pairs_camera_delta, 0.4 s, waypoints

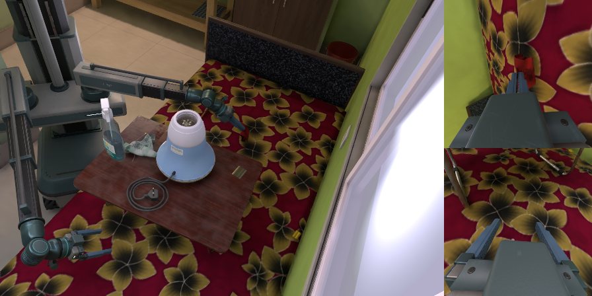R -436 342 1194, 57 9 82, 58 66 -48, 80. L 100 -101 1652, 70 56 45, -70 38 61, 2. Camera 1245, 10 -65 -75

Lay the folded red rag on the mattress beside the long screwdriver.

R: position x=+0 y=+0 z=+0 | L: position x=-44 y=+11 z=+24 rotation rx=+1.4 ry=-7.1 rz=+6.3 grip=-2
